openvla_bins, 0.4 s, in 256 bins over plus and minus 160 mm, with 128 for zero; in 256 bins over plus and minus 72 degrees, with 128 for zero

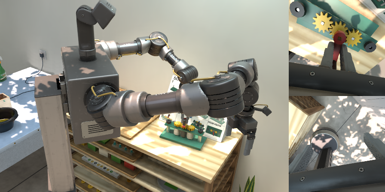R 344 171 1078, -2 88 47, 30 46 -84, 110. L 225 139 1620, -2 88 48, 97 13 -20, 15. Base. Camera 1029, 2 -88 -47

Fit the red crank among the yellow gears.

128 128 128 128 128 128 255 127 134 131 128 128 128 18 128 128 128
